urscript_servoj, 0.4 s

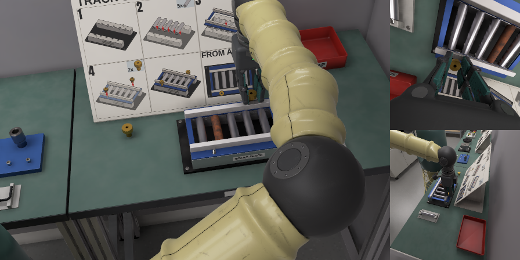R joints 123 19 64 87 122 79 -2, 781 27 935, 0 1 -100, -87 50 0, 22. Torso joints 430. Camera 219 -543 1700, 38 55 -74, 77 -63 -7
servoj([2.1456, 0.3319, 1.1123, 1.5224, 2.1358, 1.3734, -0.0379])
rq_move(204)
set_torso([0.430])

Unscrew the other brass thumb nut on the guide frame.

servoj([2.1207, 0.3451, 1.1501, 1.5249, 2.1032, 1.3935, -0.2699])
rq_move(254)
